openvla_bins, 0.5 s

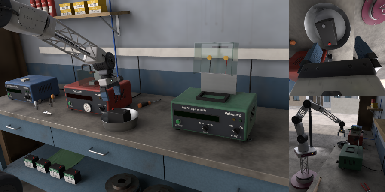R -176 -2 1377, 19 95 25, -51 31 -80, 94. Camera 1466, -7 -95 -32

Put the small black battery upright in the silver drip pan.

102 116 72 128 128 128 255
